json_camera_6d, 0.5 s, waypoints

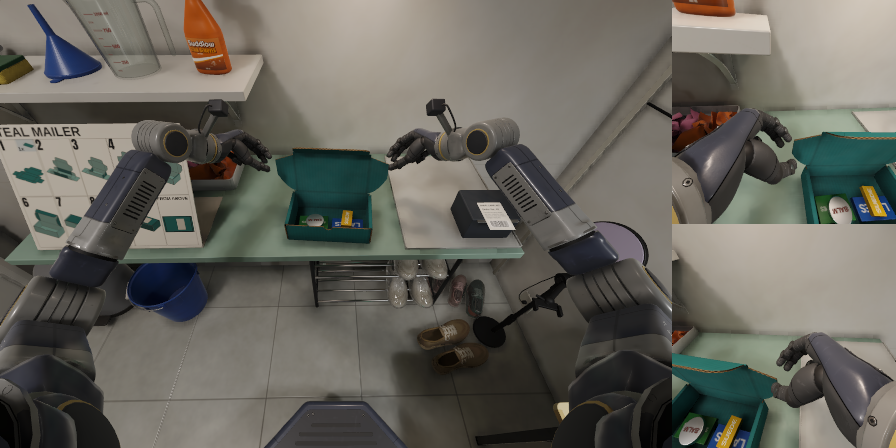R 145 -159 663, -64 41 65, 16 -76 63, 26, tips 15 26 124, 24 68 125, 7 68 126, -10 40 66, -22 39 60. L -177 -154 655, 63 39 67, 20 76 -62, 26, tips 15 -26 124, 24 -68 126, 6 -67 126, -10 -40 66, -21 -39 60. Base. Head 0 49. Camera 559, 0 -66 -75
{"right": {"position": [0.145, -0.159, 0.663], "rotation": [-0.754, -0.501, -0.425, 0.156, -0.764, 0.626], "gripper": 0.026, "thumb": [0.015, 0.026, 0.124], "index": [0.024, 0.068, 0.125], "middle": [0.007, 0.068, 0.126], "ring": [-0.010, 0.040, 0.066], "little": [-0.022, 0.039, 0.060]}, "left": {"position": [-0.177, -0.154, 0.655], "rotation": [0.752, -0.524, -0.400, 0.195, 0.757, -0.624], "gripper": 0.026, "thumb": [0.015, -0.026, 0.124], "index": [0.024, -0.068, 0.126], "middle": [0.006, -0.067, 0.126], "ring": [-0.010, -0.040, 0.066], "little": [-0.021, -0.039, 0.060]}, "base": [0.000, 0.000, 0.000], "head": [-0.001, 0.851]}

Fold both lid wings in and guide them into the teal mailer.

{"right": {"position": [0.145, -0.147, 0.658], "rotation": [-0.749, -0.548, -0.373, 0.233, -0.744, 0.626], "gripper": 0.026, "thumb": [0.015, 0.027, 0.124], "index": [0.024, 0.067, 0.126], "middle": [0.006, 0.068, 0.126], "ring": [-0.010, 0.040, 0.066], "little": [-0.021, 0.039, 0.060]}, "left": {"position": [-0.165, -0.160, 0.675], "rotation": [0.760, -0.482, -0.437, 0.112, 0.759, -0.642], "gripper": 0.027, "thumb": [0.015, -0.026, 0.124], "index": [0.024, -0.068, 0.126], "middle": [0.006, -0.067, 0.125], "ring": [-0.010, -0.040, 0.066], "little": [-0.021, -0.039, 0.060]}, "base": [0.000, 0.000, 0.000], "head": [0.000, 0.851]}
